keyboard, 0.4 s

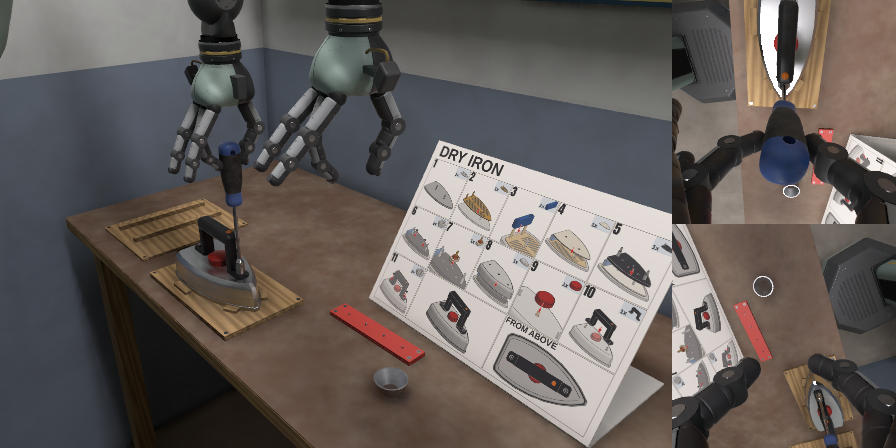R 18 218 618, 0 100 0, -91 0 -43, 36, tips 0 -28 145, 23 102 130, 0 26 146, -23 102 129. L -166 280 833, 0 100 0, 77 0 64, 25, tips 0 23 144, 23 -82 144, 0 -21 146, -23 -79 145. Base. Camera 550, 0 43 90, 100 1 0

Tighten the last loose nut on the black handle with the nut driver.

L> e48 x15
